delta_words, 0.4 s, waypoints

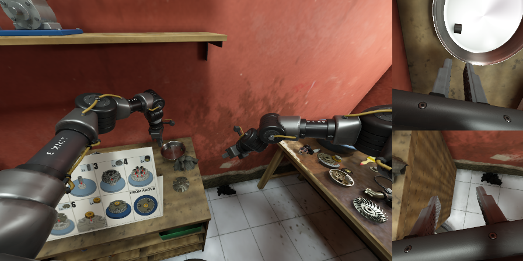R 171 520 453, -26 87 43, 86 0 51, 55. L -212 550 561, 0 100 0, 4 0 -100, 19. Base. Camera 623, 0 63 78, 100 0 0

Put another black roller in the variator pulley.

R right 0 L right 52 down 6 away 13 ccw 7 B500500500
